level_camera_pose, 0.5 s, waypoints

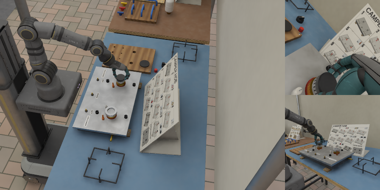R -81 1133 1104, 1 100 0, 99 -1 -17, 40, tips 13 13 104, 20 65 105, 5 66 105. Base. Camera 1229, 2 76 65, 100 -3 0
R480783526501600500599499483040t500500500i500500500m500500500 B500500500

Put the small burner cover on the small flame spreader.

R480784526500600500599500484025t501512498i499494499m500493499
